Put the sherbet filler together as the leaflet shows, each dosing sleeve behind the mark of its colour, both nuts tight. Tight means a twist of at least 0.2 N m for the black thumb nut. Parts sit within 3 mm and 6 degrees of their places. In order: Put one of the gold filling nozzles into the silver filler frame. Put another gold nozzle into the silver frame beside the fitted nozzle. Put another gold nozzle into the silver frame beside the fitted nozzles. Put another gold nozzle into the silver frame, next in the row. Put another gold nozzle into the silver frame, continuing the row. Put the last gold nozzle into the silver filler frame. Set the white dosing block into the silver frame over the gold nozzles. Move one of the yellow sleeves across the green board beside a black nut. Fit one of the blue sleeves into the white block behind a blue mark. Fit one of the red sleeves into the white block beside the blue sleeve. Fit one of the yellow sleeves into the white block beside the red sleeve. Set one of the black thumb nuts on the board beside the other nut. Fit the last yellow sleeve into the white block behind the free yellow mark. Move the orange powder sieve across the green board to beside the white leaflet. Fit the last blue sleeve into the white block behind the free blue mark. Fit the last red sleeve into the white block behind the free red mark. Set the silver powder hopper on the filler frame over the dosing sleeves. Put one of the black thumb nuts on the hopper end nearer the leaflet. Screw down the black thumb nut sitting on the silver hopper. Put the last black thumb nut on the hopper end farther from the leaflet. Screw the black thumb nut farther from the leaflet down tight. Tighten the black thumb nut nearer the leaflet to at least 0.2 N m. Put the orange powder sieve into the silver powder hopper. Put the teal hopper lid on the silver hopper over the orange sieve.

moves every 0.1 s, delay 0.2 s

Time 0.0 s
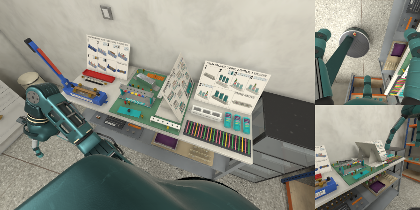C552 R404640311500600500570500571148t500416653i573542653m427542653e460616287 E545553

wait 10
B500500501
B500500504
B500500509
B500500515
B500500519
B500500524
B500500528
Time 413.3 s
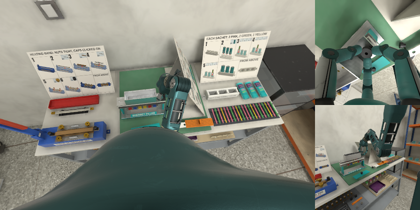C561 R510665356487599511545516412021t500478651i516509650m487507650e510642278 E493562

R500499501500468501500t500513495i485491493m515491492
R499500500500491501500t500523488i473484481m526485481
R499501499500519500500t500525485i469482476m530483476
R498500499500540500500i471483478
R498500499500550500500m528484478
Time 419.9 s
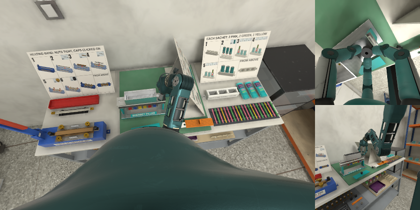C561 R510666356486599509559515421021t500477651i517510650m487507650e511641281 E493562

R499500501500491501500t500523488i473484482m526485481
R498501499500519500500t500525486i469482477m530483476
R497501499500540500500
R497500499500550500500i471484479
R498500499500549500500t500519490i478487485m522487484
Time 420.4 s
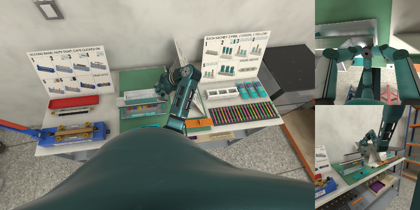C561 R510666356483599503583516447017t500480651i515508650m489506649e514637287 E493562

R499500500500533500500t500507497i492495496m508495496
R500500500501512500500t500499500i501500500m499500500
R501500501500483500500
R501500501500461500500
R501500502500449500500
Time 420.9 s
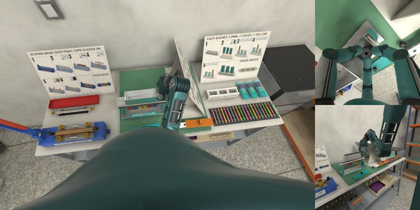C561 R510666356488599512537516409019t500478651i515509650m488507650e509642276 E493562

R501500502500451501500t500502500i498499500m501499500
R500500502500468501500t500513494i485491492m514492492
R499500501500491500500t500523488i473484482m526485481
R498501499500519500500t500526485i470482477m530483476
R497501499500540500500t500525486i471483478
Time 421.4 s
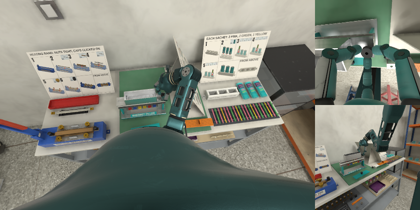C561 R510665356483598502588516455020t500478651i516509650m488507650e515636289 E493562

R497501499500551500500i472484479m528484478
R498501499500550500500t500519490i478487485m522488484
R499500500501533500500t500507497i492495496m508496496
R499500500501511500500t500499500i501500500m499500500
R500500501500483500500
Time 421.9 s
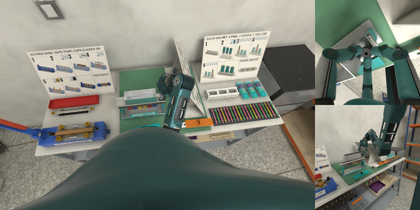C561 R510666356487599511547516413016t500479651i514508649m490506649e510642278 E493562

R501500502499462500500t500501500
R501500503500450500500
R500500502500451501500i499499500m501500500
R500500502500468501500t500512495i485491493m514492492
R499500501500491501500t500522488i473484482m526485481
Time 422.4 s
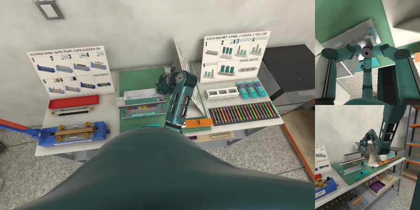C561 R510666356485599506573515433021t500477651i517510650m488507650e513639284 E493562

R498501500500519500500t500525485i469483477m530483476
R498501499500540500500t500524486i471484478
R497501499500550499500i472484479m528484477
R498501499500549500500m528484478
R499500500501532500500
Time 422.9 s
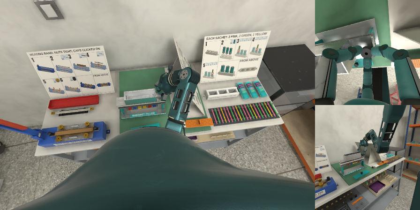C561 R510666356484599506574516434016t500479651i514508649m489506649e513639284 E493562

R500500501501514500500
hold
Rt500522488i475486483m525486481
Rt500518491i480489487m521488486
R501500501500501500500t500506497i493496496m508496496
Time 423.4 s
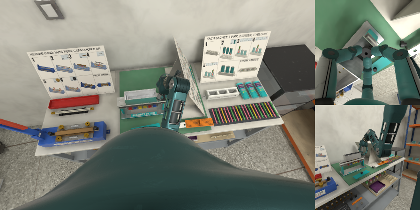C561 R510666356488599513536516408016t500479651i514508649m490506649e509642276 E493562

R501500501500498500500t500499500i500500501m501500500
R501500501500480500500i499500500
R501500502500460500500t500501500
R501500503500449500500i498499499m501499499
R501500503500450501500i498499500m501499500
R500500502500468501500t500513495i485491492m515491491
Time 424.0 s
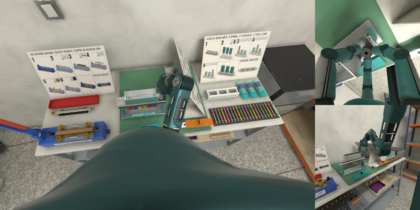C561 R510666356486599509559516421020t500477651i516509650m488507650e511641280 E493562

R499500501500491501500t500523488i473484481m527485480
R498501500500519500500t500525486i469483477m531482475
R497501499500540500500
R497500499500550500500i472484479m529483476
R497501500500549500500t500519490i478488485m523487483
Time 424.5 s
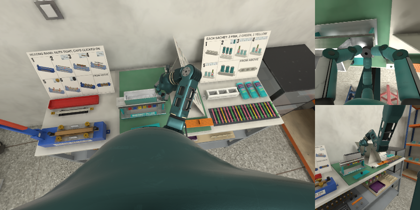C561 R510666356483599503583516447016t500479651i514508649m489506650e515637287 E493562

R498500501501533500500t500507497i492495496m508495495
R499500501501512500500t500499500i500500501m499500500
R500500502500483500500i501500500
R501500502500461500500
R501500503500450500500i499499499
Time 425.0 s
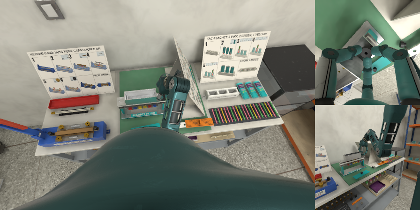C561 R510666356488599513537516409018t500478651i515509650m489507650e509642276 E493562

R500500503500451501500t500502500i498499500
R499500502500468501500t500513494i484491492m515491491
R498501501500490501500t500523488i472484481m527485480
R497501499500518500500t500525485i469482476m531482475
R497501499500539500500t500524486i470483477m530483476
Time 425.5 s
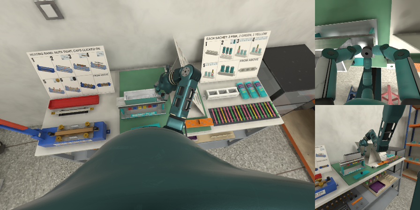C561 R510665356483599502587516454019t500478651i516509650m488507650e515636289 E493562

R497501499500550500500
R497500500500549500500t500519491i477487485m522487484
R498500500501533500500t500507497i492495496m508495495
R499500501501512500500t500499500i500500501m499500500
R500500501500483500500i499500500
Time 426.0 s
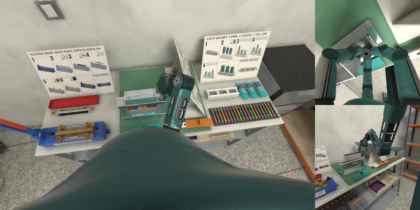C561 R510666356487599510547515413016t500479650i514508649m489506649e510642278 E493562

R500500502499461500500t500501500
R500500502500450500500i498499499
R500500502500451501500t500501500i497498499m501499500
R499500502500468501500t500512495i483490491m515492492
R498500501500491501500t500522488i472484480m526485481
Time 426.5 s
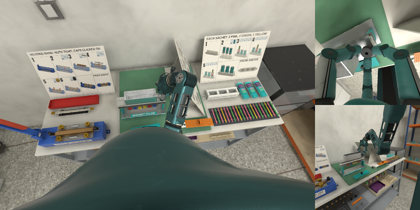C561 R510666356485599507566515426021t500477651i516509651m487507650e513639284 E493562

R497501499500519500500t500525486i469482476m530483476
R497501499500539500500
R497500499500550500500i471483478
R497500499500550500500t500519490i477487485m522487484
R498500500501534500500t500507497i492495496m508495496
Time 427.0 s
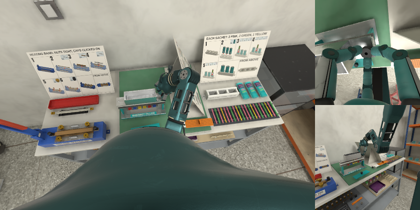C561 R510666356484599506574516434016t500479651i514508650m489506649e513639284 E493562

R499500500501511500500t500499500i501500500m499500500
R500501501500483500500
R500501501499462500500
R501500502500450501500
R500500503500450501500i498499500m501500500
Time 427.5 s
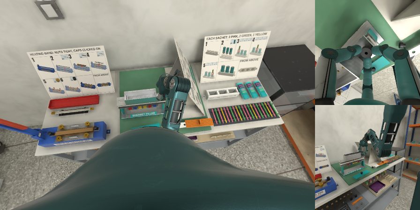C561 R510666356488599512540516410020t500477651i516509650m488507650e510642277 E493562

R500500502500468501500t500513495i484491492m514492492
R499500501500491500500t500523488i472484481m526485481
R498501500500519500500t500525486i469482476m529483476
R498501499500540500500i470483477m528484477
R497501499500551500500i471484478
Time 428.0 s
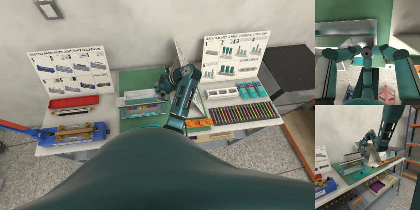C561 R510666356483599502588516455018t500479651i515509650m489506649e515636289 E493562

R498500499500550500500t500519490i478487485m522488484
R499500500501533500500t500507497i492495496m508496496
R500500501501511500500t500501500i500500501m499500500
R501500501500483500500t500501500i499500500
R501500502500461500500t500501500
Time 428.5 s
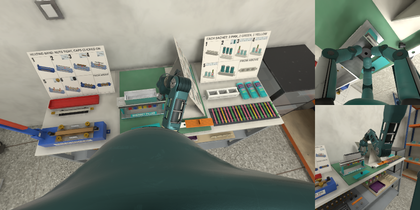C561 R510666356488599512538516409017t500478651i514508650m490506649e509642276 E493562

R501500503500450500500i498499499
R500500502500451500500m501500500
R499500502500468501500t500513495i484491492m514492492
R498501501500491501500t500523488i472484481m526485481
R498501500500519500500t500526485i469482476m530483476
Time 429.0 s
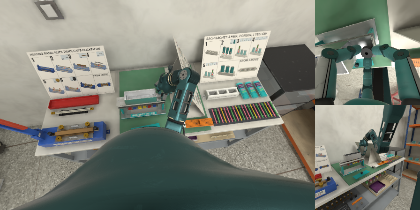C561 R510666356484599504583515446021t500477651i516509650m487507650e514637287 E493562

R497501499500540500500t500525486i470483477
R497501499500550500500i471483478m528484478
R497501500500549500500t500519490i477487485m522488484
R498501500500533500500t500507497i492495496m508496496
R499500501501512500500t500499500i500500501m499500500
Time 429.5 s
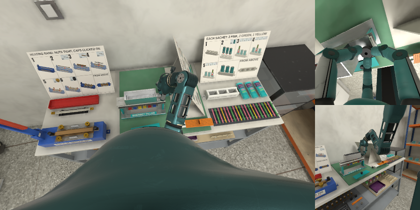C561 R510666356485599509561516422016t500479651i514508650m489506649e511640281 E493562

R500501501500484500500i501500500
R501501501500461500500
R501501502500449500500
R501500502500451501500t500502500i497498500m500500501
R500500502500469501500t500513495i484491492m513492493
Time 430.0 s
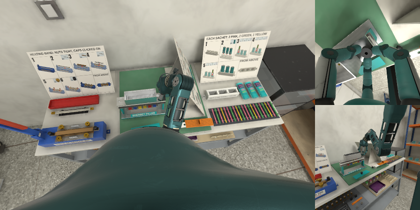C561 R510666356486599509559515421021t500477651i516509650m488507650e511641280 E493562

R499500501500491501500t500523488i472484481m525486482
R498500500500519500500t500526485i469482476m529483476
R497500499500540500500m528484477
R497500499500551499500i471483478
R497500500500550500500
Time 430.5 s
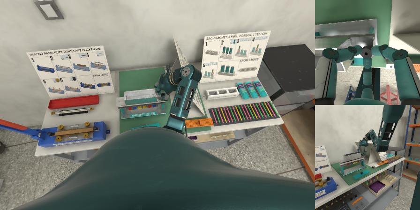C561 R510666356483598502587516453017t500479651i514508650m489506649e514637287 E493562

R498499501501533500500m527485478
hold
hold
hold
R500499501501502500500t500513494i484491491m515491491
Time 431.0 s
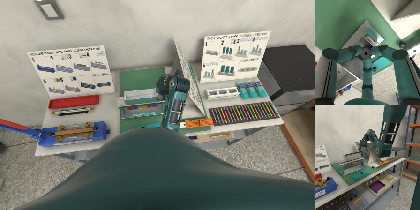C561 R510666356488599512537515408016t500479651i514508650m490506649e509642276 E493562

R500499501501499500500t500501500i499500500m501500500
R500499501500481500500t500499500i501500500m499500500
R500500501500461500500
R501500502500450501500
R501500503500451501500t500503499i497498499m501500500
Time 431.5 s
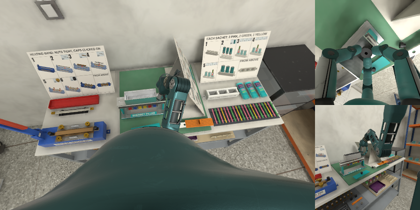C561 R510666356488599511545516412020t500477652i516509651m488507650e510642277 E493562

R499499502500468501500t500514494i483490491m514492492
R498500501500491500500t500524488i472484481m526485481
R498500500500518500500t500526486i468482476m529483476
R498500499500540500500i469482477m528484477
R498501499500551500500m527485478
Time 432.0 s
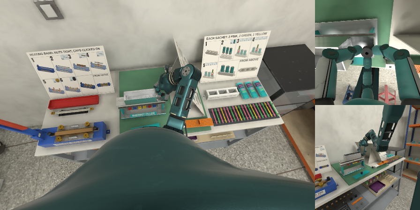C561 R510666356483599502588516455018t500479651i516509650m489506649e515636288 E493562

R498501500500550500500t500520490i476486485m521488485
R499500500501532500500t500507497i492495496m508496496
R500500500501510500500t500499500i501500500m499500500
R501501501500483500500
R501501501499461500500
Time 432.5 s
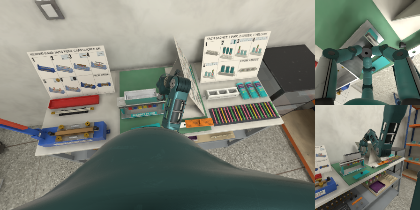C561 R510666356488599512538516409017t500478651i515509650m490506649e509642276 E493562

R501500502500449500500
R501500502500450500500t500503500i498499500m500500501
R500500502500467501500t500514494i484491492m513492493
R499500501500490501500t500524488i472484482m525486482
R498500500500518500500t500526485i469482476m529484476
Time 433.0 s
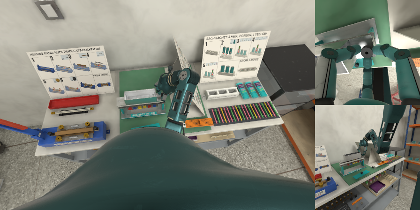C561 R510666356484599505578516439021t500477652i517510650m489506649e514637287 E493562

R498500500500539500500i469482477m527485477
R498500500500550500500m526486479
R499499501501550500500t500519490i477487485m519489485
R500499502501533500500t500507497i492495496m507496496
R502499502501511500500t500499500i501500500m499500500
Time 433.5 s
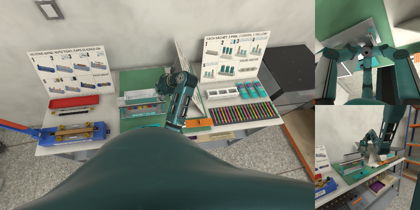C561 R510666355485599508561515422015t500479651i515509650m492504648e511641281 E493562

R503499502500482500500
R503499502500460500500
R502499503500449500500
R501499503501449501500t500503499i498499500m500500501
R500499502501466501500t500514494i485491492m514492492
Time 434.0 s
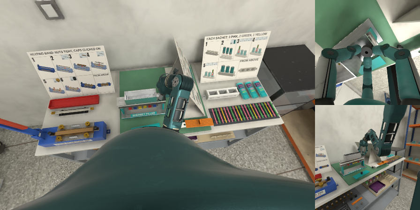C561 R510666356486599509558515420020t500477652i517510650m490506649e511641280 E493562

R499500502500490501500t500523488i472484482m525485481
R499500501500518500500t500526486i469482477m529483475
R498500500500538500500m528484476
R498500501501549500500m527485477
R499500502501548500500t500519490i477487485m520489485
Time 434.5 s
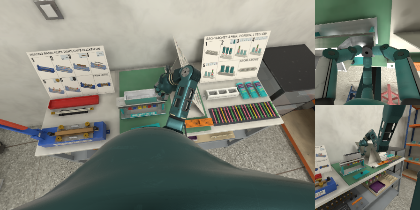C561 R510666355484599503583515446016t500479651i516509650m492505649e514637287 E493562

R500499502501532500500t500507497i492495496m507496496
R502499502501511500500t500499500i500500501m499500500
R503500502500483500500i501500500m499501500
R503500502500460500500
R503500503500448500500
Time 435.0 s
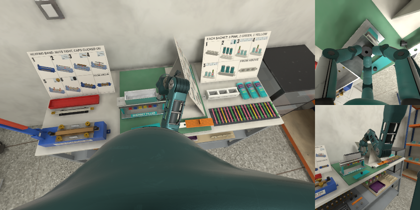C561 R510666355488599512536516408016t500478651i516509650m492505649e509643276 E493562

R502500504501449501500t500503499i498499500m501500500
R500499503501467501500t500514495i484491493m514492492
R499499502500490501500t500523488i472484482m526485480
R498500500500517500500t500526486i469482477m530483475
R498500500500538500500m528484476
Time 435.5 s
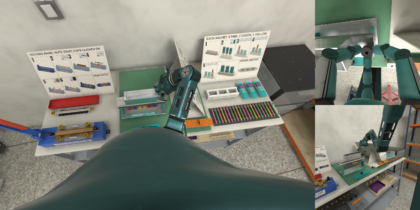C561 R510666355483599502587516453019t500478651i517510650m490506650e515636288 E493562

R498500501501549500500
R499500502501548500500t500519490i477487485m520489485
R501499502501532500500t500507497i492495496m507496496
R502499502501511500500t500499500i501500500m499500500
R503500502500483500500t500499500i501501500m499501500
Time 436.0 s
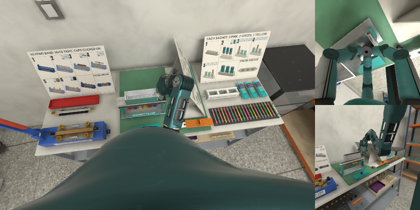C561 R510666355487599510547515413014t500479651i515509650m493504648e510642278 E493562

R503500502500461500500
R503499503500449500500
R502499503501449500500t500503499i498499500m501500500
R500499503501466501500t500514494i485491492m514492491
R499500502500489501500t500524488i473484482m526485480
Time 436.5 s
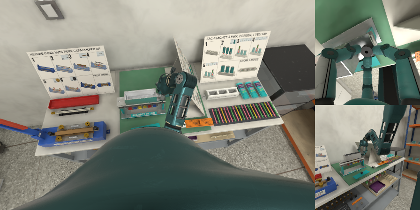C561 R510666355485599506572515432020t500477652i517510650m490506650e513639283 E493562

R498500501500517500500t500526486i469482477m530483475
R498500500500539500500i470483478m528484476
R498500501501550500500m527485477
R499500502501548500500t500519490i477487486m520489485
R501499503501532500500t500507497i492495496m507496496
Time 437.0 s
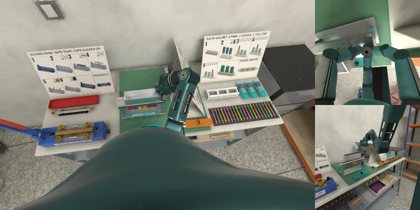C561 R510666355484599505573515433014t500479651i515509649m493504648e513639284 E493562

R502499503501510500500t500499500i501500500m499500500
R503500503500483500500m499501500
R503500503500461500500
R503500503500449500500
R502500504501449500500t500503499i499499500m501500500
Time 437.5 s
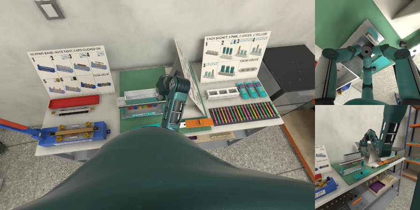C561 R510666355487599511544515412018t500477652i517510650m491505649e510642277 E493562

R500500503501466501500t500514494i485491493m514492492
R499500502500490501500t500524488i473485483m526485480
R498500501500517500500t500526486i469482478m530483475
R498500501500538500500i470483478m528484476
R498500501501549500500
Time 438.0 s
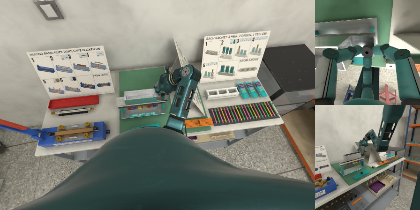C561 R510666355483599502587516454016t500479651i516509650m492505649e515636288 E493562

R499500502501549500500t500525485i471484479m526485478
R501500503501532500500
R502500503501513500500
hold
hold
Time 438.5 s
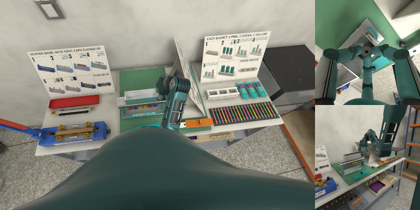C561 R510666355488599512538515409014t500480651i515509649m494504648e509642276 E493562

R501501501500500500500
hold
hold
hold
R501500501
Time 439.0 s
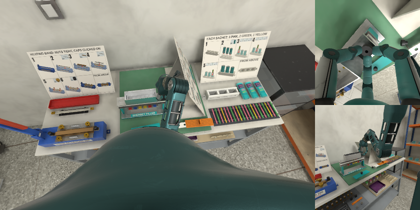C561 R509666355488599512535516408013t500480651i515509649m494503648e508643275 E493562

Rm525486479
hold
R501500501
Rt500524486i472484480m523487481
R502500502t500512494i486492492m512493492
R504499503t500499500i499500500m500500501
Ri501500500m499500500
Rt500499500m500500499
R503498503
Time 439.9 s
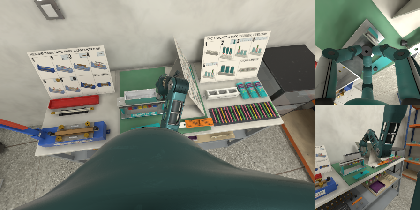C561 R509666355488599512535515408017t500478651i516509650m492504650e508643276 E493562

R502494502
R501490501t500502499
R501487500m505497497
R501490500
R500495500t500501501i501500501m495503501
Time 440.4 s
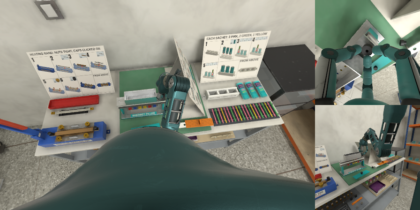C561 R510663356488599512535516408018t500478651i517510650m491505649e509642276 E493562

Rt500500501i502501502m489506503
Rt500499501m488507504
Ri502501502
R500501500500496499500t500496501i504502501m493504502
R500501500499490499500
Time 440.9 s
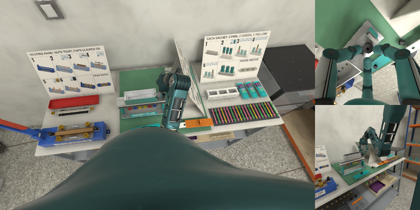C561 R510661356488599512536516408025t500478652i519511651m484509651e509642278 E493562

R500500501497483499500
R500500502495476498500m498501500
R501500502495473498500
R501500502495474498500
R500499502496479499500
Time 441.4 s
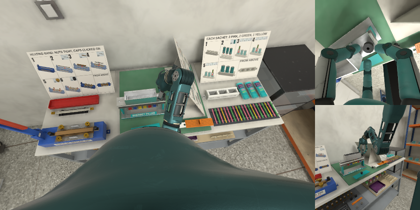C561 R510661356489599505560510420034t500475653i522513652m478513652e511640283 E493562

R499499501497484499500
R500500500498490499500
R500500500
hold
hold
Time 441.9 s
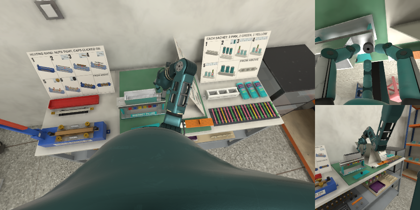C561 R510661356491600496581505441034t500475653i522513652m478513652e514635291 E493562

R500501500
R501504501500501501500
R502508502
R501510502
R500510501
R500506500
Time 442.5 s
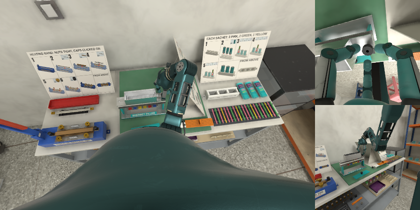C561 R510663357490599496580505440034t500475653i522513652m478513652e514635291 E493562

R500502500500500500500
hold
Rt500503500i498499500m502499500
Rt500505500i496498500m504498500
Rt500506500
Rt500506500i496498500m504498500
Ri496498500m504498500
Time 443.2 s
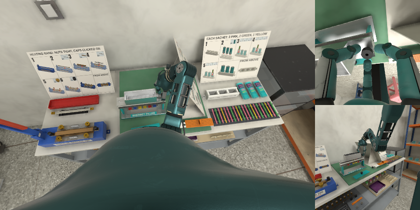C561 R510666357490599496580505440031t500477653i521512652m479512652e513635290 E493562

Rt500500499i496498500m504498500
Rt500506497i494496497m506496497
Rt500513494i486492492m513493493
Rt500517492i482490489m517490489
Rt500513494i487492492m512493493
